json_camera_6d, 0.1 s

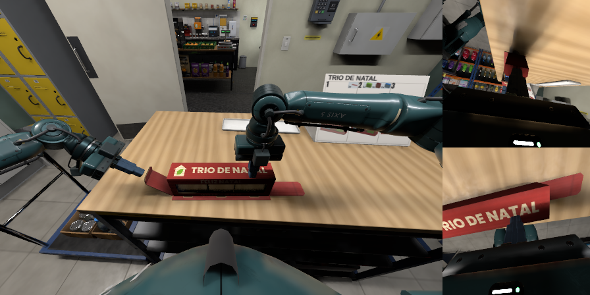R 90 72 424, 0 75 66, 100 0 1, 0. L -251 75 450, 73 51 46, -1 -66 75, 0. Base. Head 0 41. Camera 446, 0 -75 -66
{"right": {"position": [0.090, 0.072, 0.424], "rotation": [-0.007, -0.659, 0.752, 1.000, -0.003, 0.007], "gripper": 0.000}, "left": {"position": [-0.251, 0.075, 0.450], "rotation": [-0.682, 0.552, 0.480, -0.008, -0.662, 0.750], "gripper": 0.000}, "base": [0.000, 0.000, 0.000], "head": [-0.001, 0.721]}

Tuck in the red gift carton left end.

{"right": {"position": [0.091, 0.076, 0.428], "rotation": [-0.007, -0.658, 0.753, 1.000, -0.005, 0.005], "gripper": 0.000}, "left": {"position": [-0.249, 0.085, 0.459], "rotation": [-0.707, 0.534, 0.464, -0.008, -0.662, 0.750], "gripper": 0.000}, "base": [0.000, 0.000, 0.000], "head": [-0.001, 0.721]}
